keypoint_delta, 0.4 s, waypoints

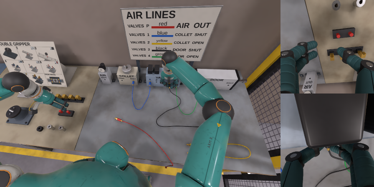R 120 674 470, 11 99 7, 98 -9 -17, 9, tips 0 -13 145, 12 13 146, -12 13 147. L -457 571 302, 2 100 9, -96 0 29, 40, tips 0 29 145, 12 -28 147, -12 -28 146. Base. Camera 732, -7 85 53, 100 8 0

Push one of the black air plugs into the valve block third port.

R501501499494500502505499500t500497500i500503500m500503500 L500500500504500499496500502t500500500i500499500m500500500 B500500500
